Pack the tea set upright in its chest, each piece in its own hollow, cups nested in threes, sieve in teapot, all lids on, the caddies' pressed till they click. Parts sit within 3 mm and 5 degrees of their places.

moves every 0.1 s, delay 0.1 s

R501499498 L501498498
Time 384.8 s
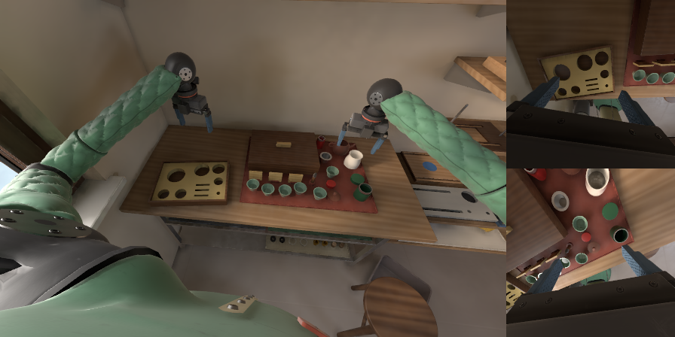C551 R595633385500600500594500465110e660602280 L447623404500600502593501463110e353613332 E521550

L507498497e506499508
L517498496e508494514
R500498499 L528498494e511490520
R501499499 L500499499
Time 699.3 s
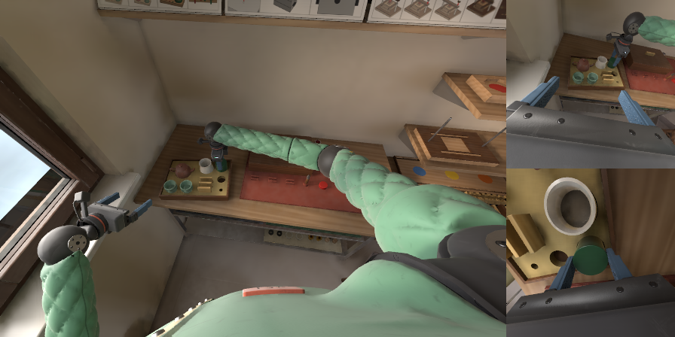C553 R460701414500600500501500600057e570629357 L403647335519549585598501478110e418676179 E487552

hold
hold
hold
hold
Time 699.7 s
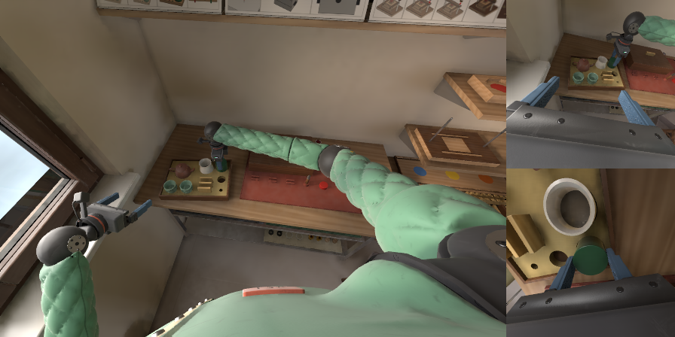C553 R460701414500600500501500600057e571628356 L403646334519549585598501478110e419676178 E487552

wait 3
R501499499500500500490
R501500499
R501501499
R501502498
R501503498
R501504499
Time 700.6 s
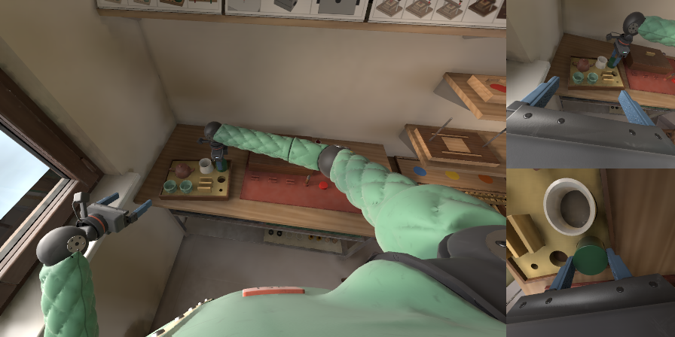C553 R460701414500600500501500600057e571629356 L403647334519549585598501478110e419676178 E487552

R501505499
R501506499
R501507499
R501508499
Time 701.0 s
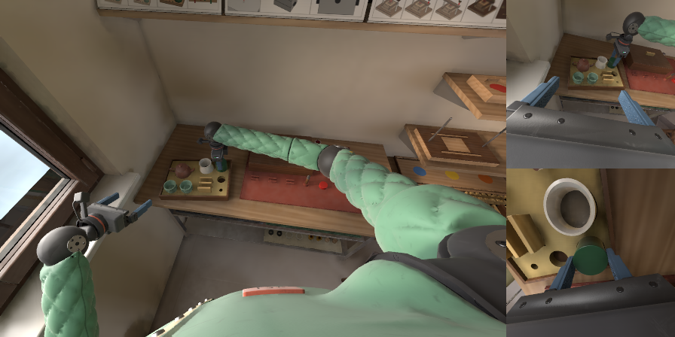C553 R460701414500600500501500600057e570629357 L403647334519549585598501478110e419676178 E487552

R501509498
R501510498
R502511499
R502512499
hold
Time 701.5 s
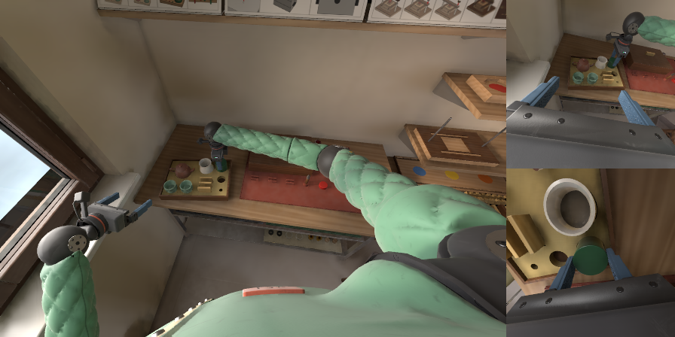C553 R460701415500600500501500600057e570629357 L403647335519549585598501478110e418676179 E487552

R502513499
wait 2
R502511499
R502508499
R502506498
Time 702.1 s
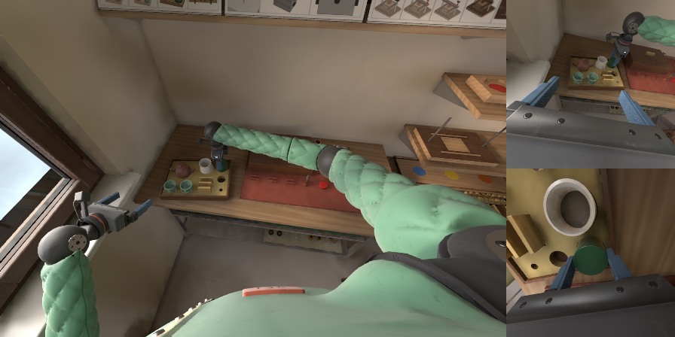C553 R460701415500600499501501600057e569629357 L403647335519549585598501478110e418676180 E487552

R502504499
R502502499
R502500499
R501499499
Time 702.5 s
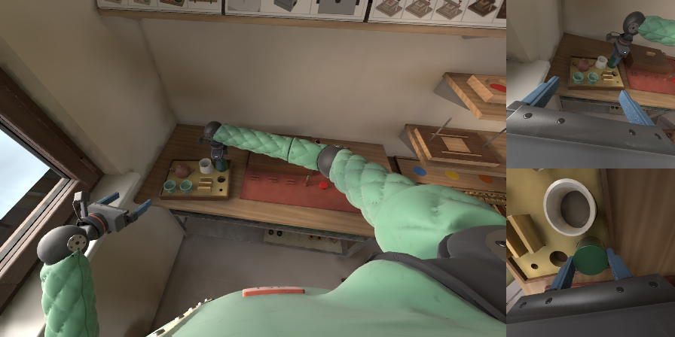C553 R460701414500600499501501600057e570629356 L403647334519549585598501478110e419676178 E487552

R501497499
R501496499
R502495499
hold
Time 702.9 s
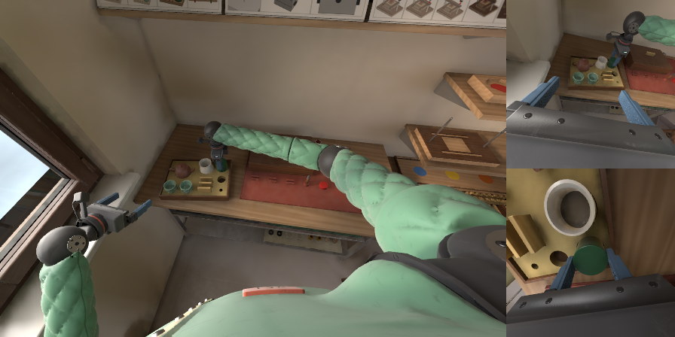C553 R460700414500600500501500600057e571628356 L403646334519549585598501478110e419676178 E487552

R501497499
hold
hold
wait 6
R501496499500500500504
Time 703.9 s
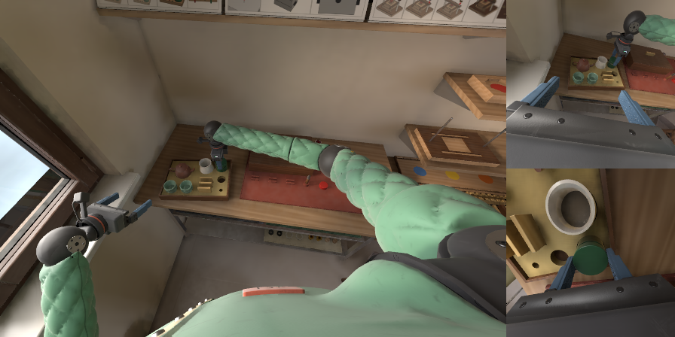C553 R460700414500600500501500600057e571628356 L403647334519549585598501478110e419676178 E487552

R501494499
R501491499
R502490499
R501488499
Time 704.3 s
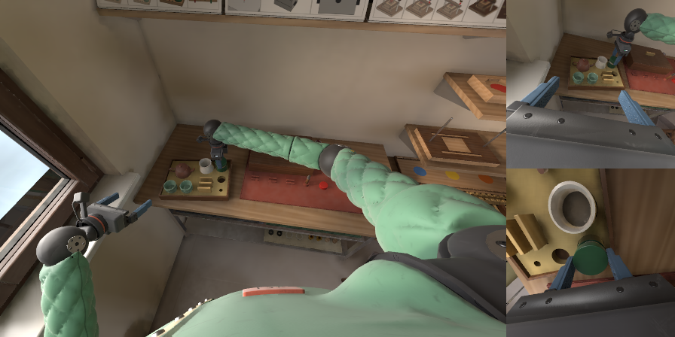C553 R460698413500600500501500600057e571628356 L403647334519549585598501478110e419676178 E487552

R501489499
R500490499
R501492499
R501495499
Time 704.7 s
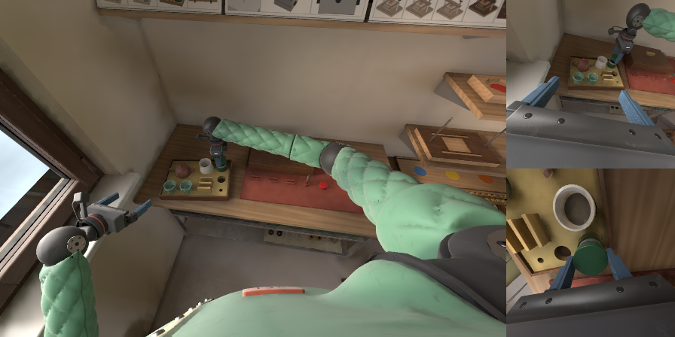C553 R460694413500600500501500600057e572627357 L403647334519549585598501478110e419676178 E487552

hold
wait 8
R501500500501500501500
R501501500
R501503500
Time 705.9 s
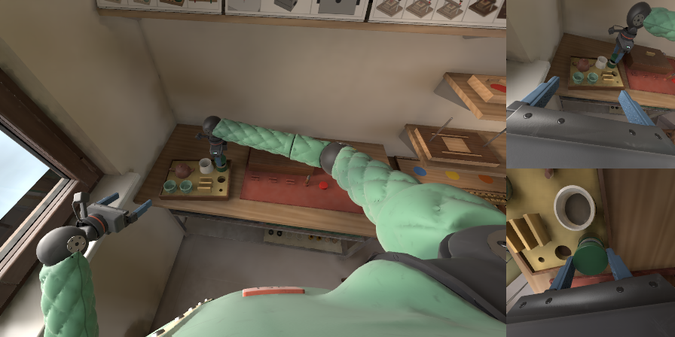C553 R460694414500600500501500600057e573627357 L403647334519549585598501478110e419676178 E487552

R501504500500500501500
R500505499
R500504499
R500503499
